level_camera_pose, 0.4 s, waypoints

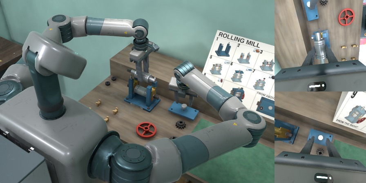R 234 920 1035, 14 93 34, 92 0 -38, 53. L 39 845 1141, 8 100 4, -56 7 -83, 42. Base. Camera 1008, 1 64 77, 100 -1 0
R559730509514593534592500462053 L510711535508600504444507417042 B500500500

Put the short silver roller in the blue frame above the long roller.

L509717535498599510444507418032
